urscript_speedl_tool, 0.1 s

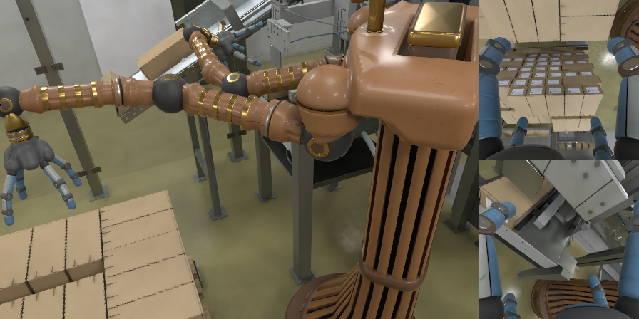R -16 668 1726, 79 53 31, 35 2 -94, 182, tips 0 -101 179, 144 0 160, 0 101 179, -146 0 157. L -610 695 844, 7 97 -22, 47 16 87, 195, tips 0 110 179, 110 0 179, 0 -110 179, -110 0 179. Camera 1968, -5 58 81, 100 9 0

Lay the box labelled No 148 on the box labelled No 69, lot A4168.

speedl(in_tool([0.062, -0.256, 0.057, 0.30, 0.39, -0.24]), a=5) # right
rq_move(16) # right
set_thumb([0.000, 0.000, 0.000]) # right
set_index([0.000, 0.000, 0.000]) # right
set_middle([0.000, 0.000, 0.000]) # right
set_ring([0.000, 0.000, 0.000]) # right
speedl(in_tool([0.000, 0.000, 0.000, 0.00, 0.00, 0.00]), a=5) # left
rq_move(0) # left
set_thumb([0.000, 0.000, 0.000]) # left
set_index([0.000, 0.000, 0.000]) # left
set_middle([0.000, 0.000, 0.000]) # left
set_ring([0.000, 0.000, 0.000]) # left
